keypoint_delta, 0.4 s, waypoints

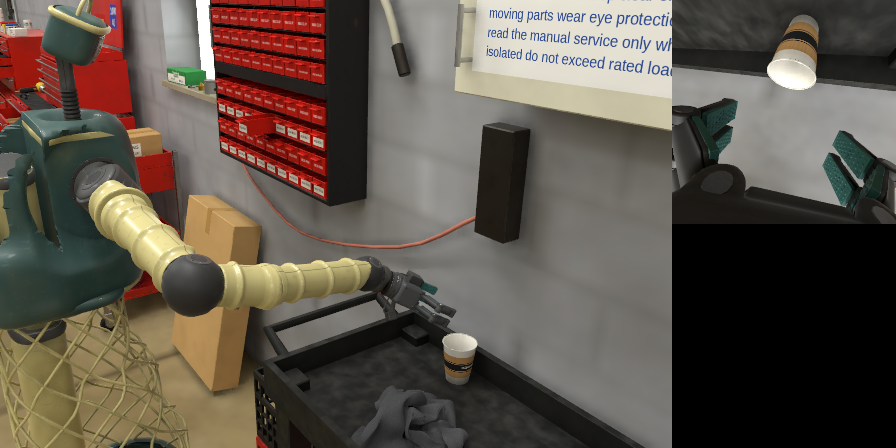R 266 762 1407, 84 50 19, -22 0 98, 112. Camera 981, 0 36 93, 100 0 0

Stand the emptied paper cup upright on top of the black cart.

done
